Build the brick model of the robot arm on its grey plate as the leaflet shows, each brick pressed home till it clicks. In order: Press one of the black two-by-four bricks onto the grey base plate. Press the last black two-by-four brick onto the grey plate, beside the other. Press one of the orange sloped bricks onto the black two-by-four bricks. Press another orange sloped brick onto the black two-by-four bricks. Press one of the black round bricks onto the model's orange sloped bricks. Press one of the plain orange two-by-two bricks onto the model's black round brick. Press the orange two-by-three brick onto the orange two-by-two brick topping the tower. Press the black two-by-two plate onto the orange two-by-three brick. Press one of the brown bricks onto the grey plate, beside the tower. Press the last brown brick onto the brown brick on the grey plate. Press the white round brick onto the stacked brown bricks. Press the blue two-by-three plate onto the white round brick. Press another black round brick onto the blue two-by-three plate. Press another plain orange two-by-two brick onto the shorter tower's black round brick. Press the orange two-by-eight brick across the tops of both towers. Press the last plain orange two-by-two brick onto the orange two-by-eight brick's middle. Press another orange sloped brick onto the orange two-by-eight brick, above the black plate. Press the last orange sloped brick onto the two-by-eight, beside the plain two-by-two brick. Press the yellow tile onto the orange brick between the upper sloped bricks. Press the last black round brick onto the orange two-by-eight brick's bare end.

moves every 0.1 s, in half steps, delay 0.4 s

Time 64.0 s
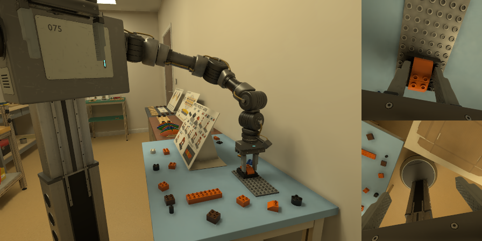C513 R449491348500600500440500420110e401400310 L569601437501600499402501479044e540497479

L500466500
L500450500
L512444489494494499508
L530448469488484496500
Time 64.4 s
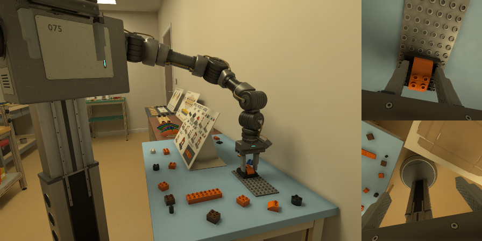C513 R449491348500600500440500420110e401400310 L569601437501600499402501479044e540497479

L542470458485478496500
L543500457485480496500
L533520467489486498500
L517524483
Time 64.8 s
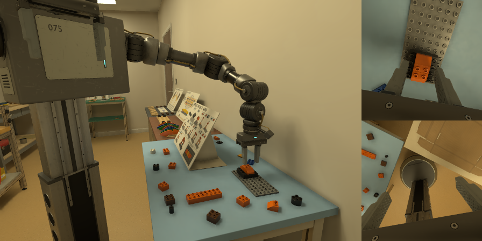C513 R449491348500600500440500420110e401400310 L571591436501600496403500476044e541492483

L505516494
hold
hold
L500500500
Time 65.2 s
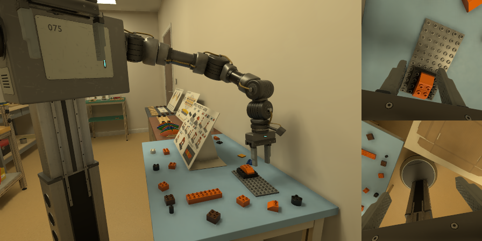C513 R449491348500600500440500420110e401400310 L578591429504599488407499464052e541493479

hold
hold
B500500499
B500500490
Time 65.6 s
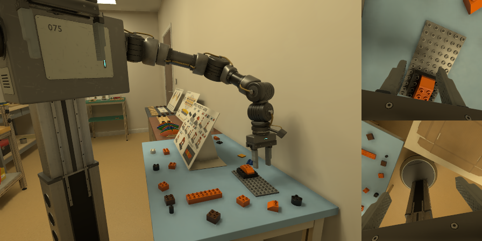C513 R449491348500600500440500420110e401400310 L579592428504599488407500464052e541494478

B500500476
L498498497 B500500466
B500500470
B500500485
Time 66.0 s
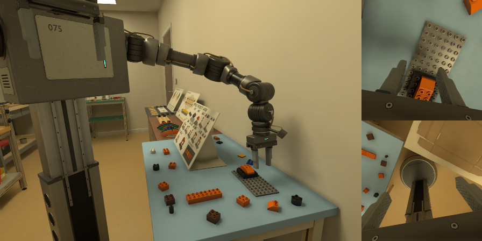C513 R449491348500600500440500420110e401400310 L579593428504599488407500464052e541494478

hold
L503502508
hold
hold
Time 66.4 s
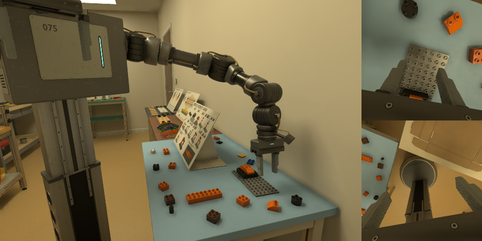C513 R442491343500600500433500425110e392400310 L578592412503599487404500472052e544494466

hold
hold
hold
hold
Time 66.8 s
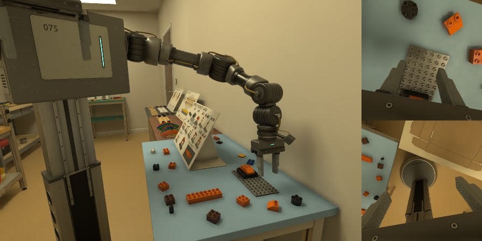C513 R442491344500600500433500425110e391400310 L578593414503599487404499472052e544494466

hold
L504500499
L518498484496494498500
L536496465489486495500
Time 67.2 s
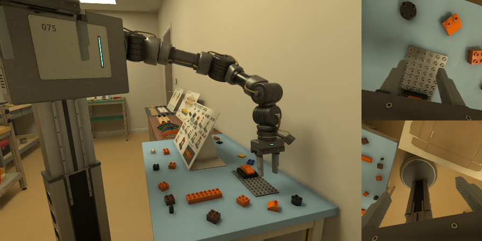C513 R442491343500600500433500425110e391400310 L578592413503599487404500472052e544494466

L558494444480474492500
L572494432472464488500
L564496435475466489500
L547498442480474489500
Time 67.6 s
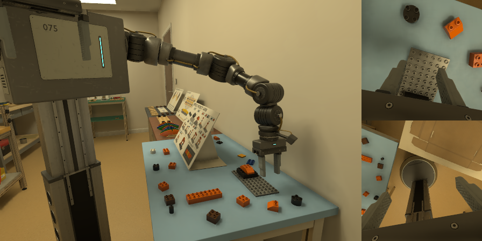C513 R442491344500600500433500425110e391400310 L581592411504599486405500470052e544495465

L529498458489484491500
L516498471493490493500
L510498483
L506500491
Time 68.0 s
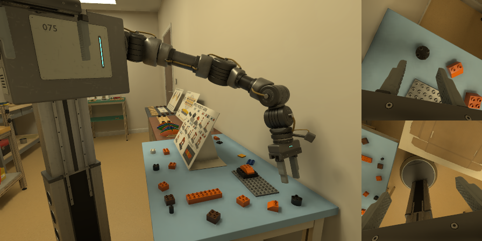C513 R442491344500600500433500425110e391400310 L593591399515595472413499450052e543498458

L503500498500498500500
hold
hold
hold
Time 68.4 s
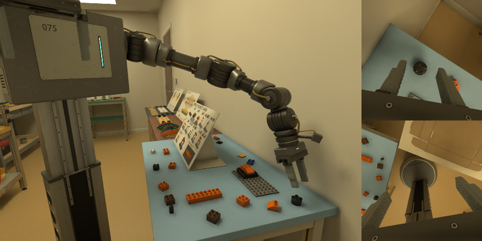C513 R442491343500600500433500425110e391400310 L596591394520593469417500445052e542500454

L497510500499512498500
L496522501499524498500
L494538502500538500500
L493544500500542500500
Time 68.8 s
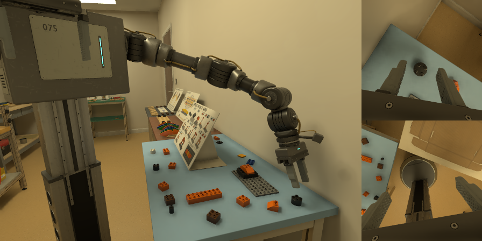C513 R442491344500600500433500425110e391400310 L597591393521593469417500444052e542500453

L496550501500530500500
L497548500e469536439
L499538498500502500500
L500524500
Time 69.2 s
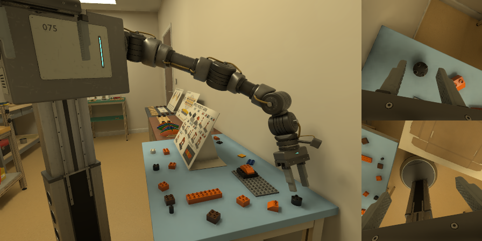C513 R442491344500600500433500425110e391400310 L596597393515593465408500461052e541502451

L501514502
L501506502499500498468
L500504500e502500506
Le503498505
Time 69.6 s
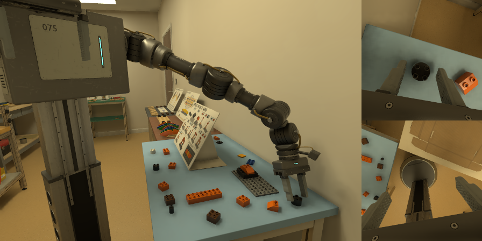C513 R442491343500600500433500425110e391400310 L595605393511593464405500470052e535509438

hold
hold
hold
hold
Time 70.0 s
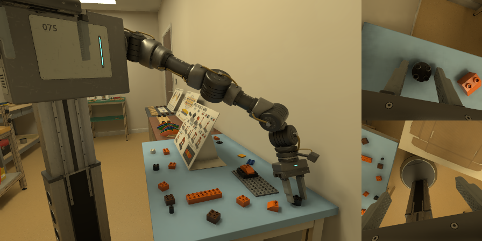C513 R442491344500600500433500425110e391400310 L595607393512592464405500470045e533511436

hold
L500488500
L498474501
L497454502
L489442505501500502500
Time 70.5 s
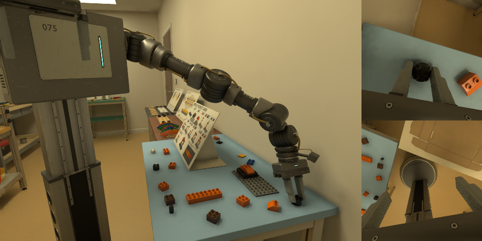C513 R442491344500600500433500425110e391400310 L595607393512592464405500470030e533511436

L467440509
L445444512
L433454513
L435468509
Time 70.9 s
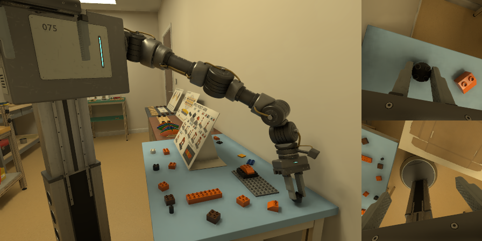C513 R442491343500600500433500425110e391400310 L595602393512592464405500470030e537507443

L446484504
L462496502
L480502502
L491504501500500500500
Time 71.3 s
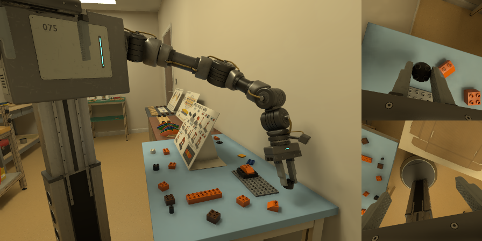C513 R442491344500600500433500425110e391400309 L588592395512593464405501469030e543500464

hold
hold
hold
B500500502
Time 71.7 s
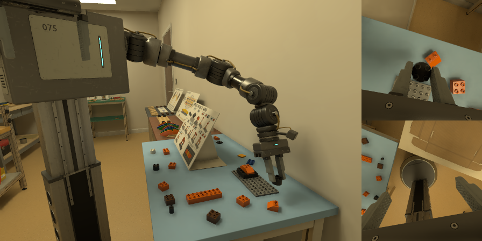C513 R442491344500600500433500425110e391400310 L578589396511593464405500470030e543499470

B500500512
B500500530
L502500506 B500500546
R505498507 B500500553
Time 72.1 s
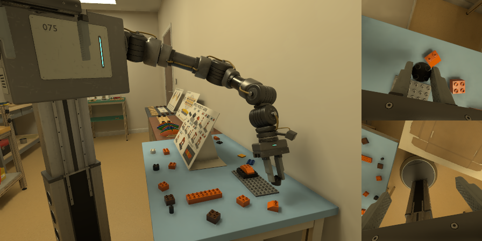C513 R442491344500600500433500425110e391400310 L578589396512593464405500469030e543499471

B500500547
B500500530
hold
R492502489 L496496488
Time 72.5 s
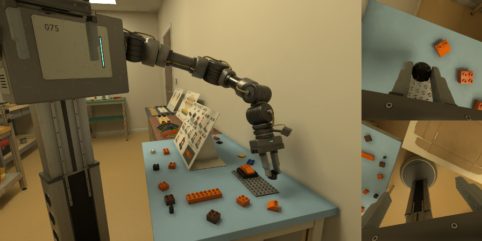C513 R447491346500600500439500421110e400400309 L580589409514593466407501463030e539499481

hold
hold
hold
L502502506
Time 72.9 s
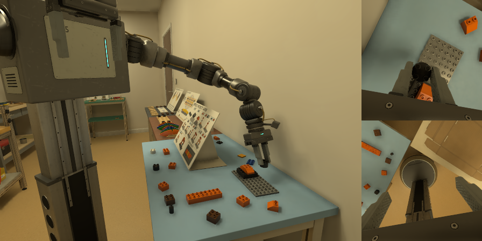C513 R456491354500600500447500415110e412400311 L581590429517592466411500454030e534499495

hold
hold
hold
L492484513500506500500
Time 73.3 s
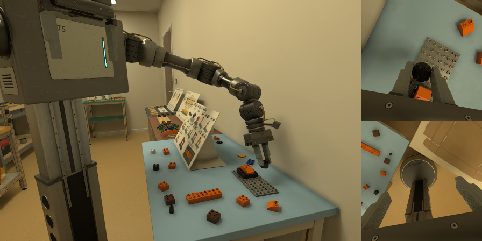C513 R455491352500600500447500416110e411400310 L581589426518593467411500454030e534499494

L485472530500512500500
L466460549500522500500
L448462554500530500500
L444478552500530500500
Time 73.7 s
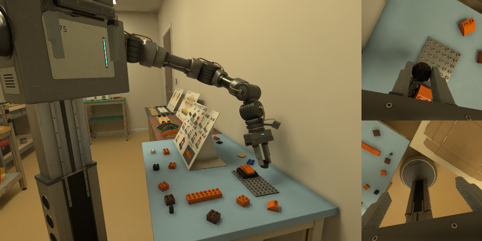C513 R455491352500600500447500415110e411400310 L581589427518593467411500454030e534499494

L453502538501524502500
L471518521501516502500
L489520508
hold
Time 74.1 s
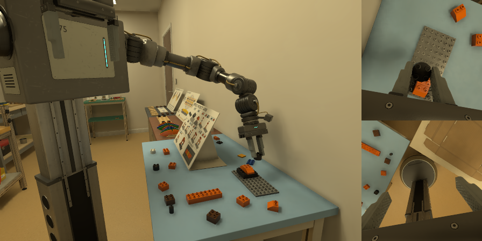C513 R455491352500600500447500415110e411400310 L576584433514593465407501464030e532494505

L501504502
hold
hold
L499498498500502500500
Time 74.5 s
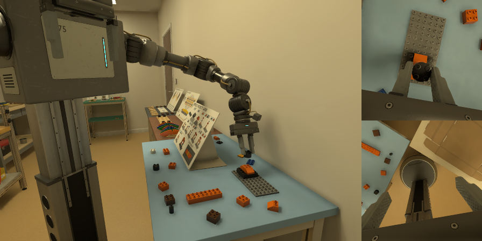C513 R455491352500600500447500415110e411400310 L568584440509593464402501478030e530494511

hold
hold
hold
hold
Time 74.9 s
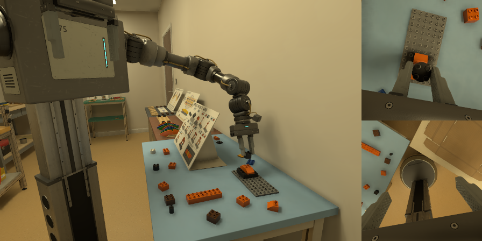C513 R455491352500600500447500415110e411400310 L568585440509593464402500478030e530494511

L500514503497500500500
L501528502
L501538502497500500500
L500538500
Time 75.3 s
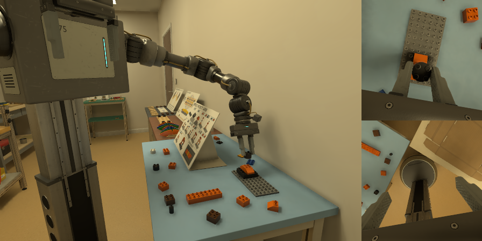C513 R455491352500600500447500415110e411400310 L568585440508593464402500479030e530494511

L500530500
L498520501
L500510500
L497508500
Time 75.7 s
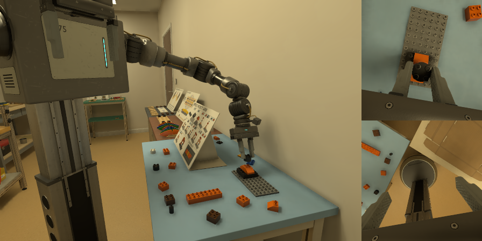C513 R455491352500600500447500415110e411400310 L568589440508592462402500479030e529497510

L499508498
L500510500
L500514500
L500518500
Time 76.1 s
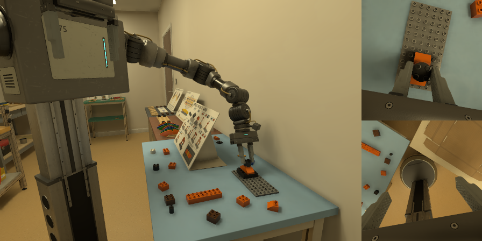C513 R455491352500600500447500415110e411400310 L569594441508592462402500479030e529500509

L500518500
hold
L500508500
L500504500
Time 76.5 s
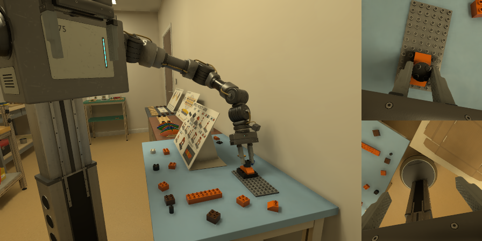C513 R455491352500600500447500415110e411400310 L568595440509592462402500479030e529500509

L500502500
L500500500
hold
hold
L500500500500500500513
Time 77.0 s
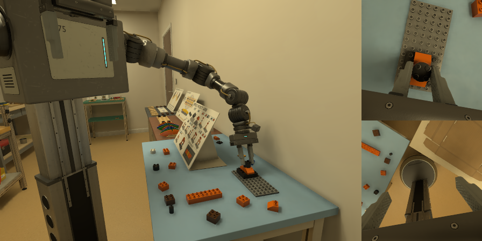C513 R455491352500600500447500415110e411400310 L568596440509592462402500479030e529501509

hold
hold
hold
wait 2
L500492500
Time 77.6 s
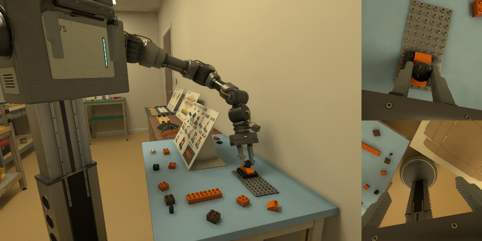C513 R455491352500600500447500415110e411400310 L568596440509592462402500479032e529500509

L500480500e505482504
L500460500501500502500
L499442498
L494434482507494503508
L486438453515486504500
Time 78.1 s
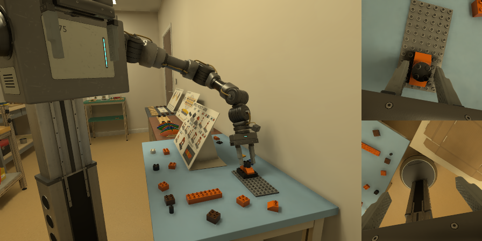C513 R455491352500600500447500415110e411400310 L568595440509592462402500479043e529500509

L479456422522480507500
L474486405527478508500
L468518400529476509500
L463538403530474511500
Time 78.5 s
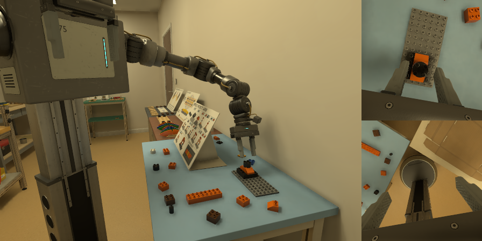C513 R455491352500600500447500415110e411400310 L568585440508593464403500477044e530494511

L456548411528474512500
L451550414524478513500e488524344
L453542423519482509500
L461524432511490505500
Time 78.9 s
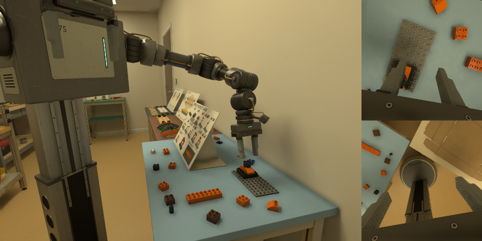C513 R455491352500600500447500415110e411400310 L563581423508598480407500463051e536494490

L472510446
L482504464501498502500
L491500477
L496500488500500500500
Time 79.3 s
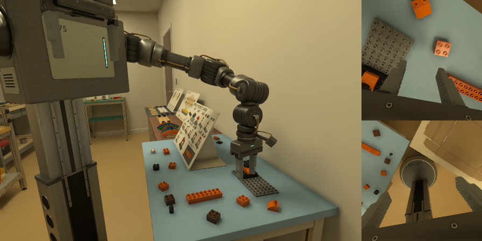C513 R455491352500600500447500415110e411400310 L555590405501600498414500449051e535499459

L498500494
L498500497
hold
hold
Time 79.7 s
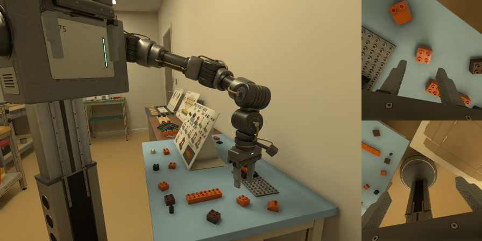C513 R455491352500600500447500415110e411400310 L551592397500600500415500447051e532500449

hold
L501524502
L501548502
L498564501
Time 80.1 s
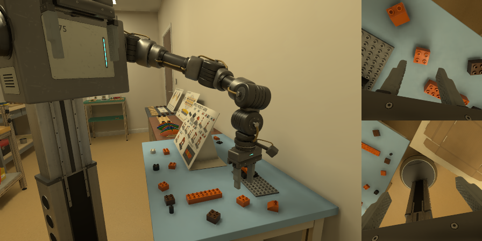C513 R455491352500600500447500415110e411400310 L550592396500600500415500447051e532500449

L500560497
L499548498
L500530500
L500516500
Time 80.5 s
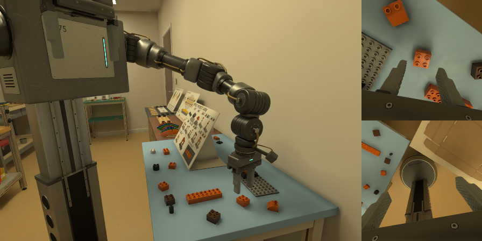C513 R455491352500600500447500415110e411400310 L550598396500600500415500447051e531503447

L501510502
hold
L500502500
hold
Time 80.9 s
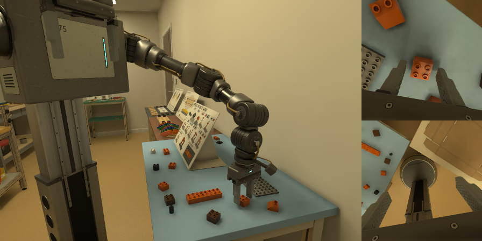C513 R455491352500600500447500415110e411400310 L550607396500600500415500447051e527508444

L500500500500500500468
hold
hold
hold
hold
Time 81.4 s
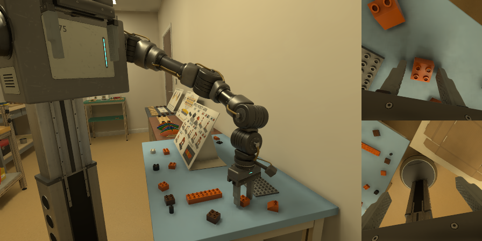C513 R455491352500600500447500415110e411400310 L551608396500600500415500447051e526509443

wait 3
L498482501
L500462503
L501438512500504500500
L502428528500508500500
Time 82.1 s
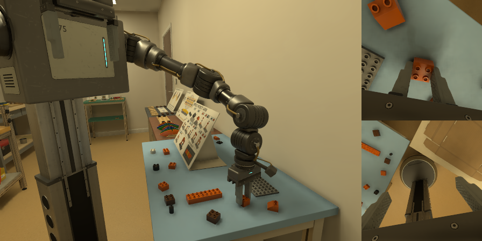C513 R455491352500600500447500415110e411400310 L551608396500600500415500447031e526509443

L509438565500514500500e538460581
L517460596501520502500e533466599
L527470614501524502500e528470608
L537468611501526502500e519468602
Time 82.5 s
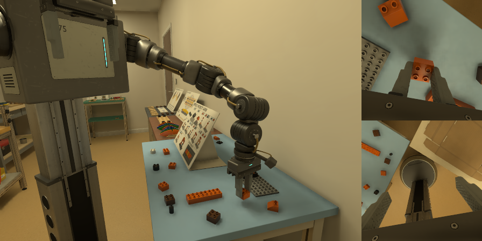C513 R455491352500600500447500415110e411400310 L550601396500600500415500448031e529506447

L548464608500526500500e514464596
L552464601500524500500e509462585
L550466587500520500500
L543472575501514502500
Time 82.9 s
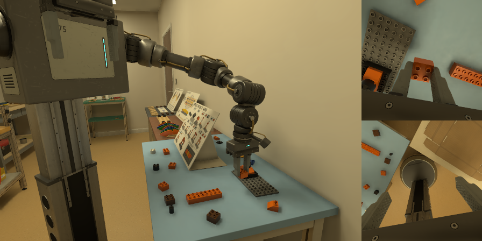C513 R455491352500600500447500415110e411400310 L554590416501600500408500461031e536499465

L533480553500508500500
L520488535
L510494515
hold
